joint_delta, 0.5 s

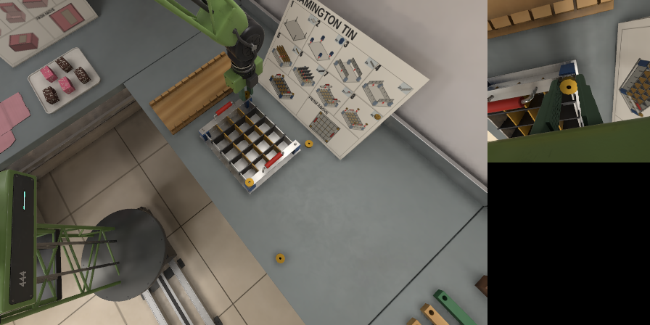R joints -20 53 94 0 34 85, 878 294 917, 0 0 -100, 91 42 0, 24. Torso joints 755. Base. Camera 781 -144 1556, 3 32 -95, 95 -30 -7

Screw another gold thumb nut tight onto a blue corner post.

R500500499503502972490 B500500500
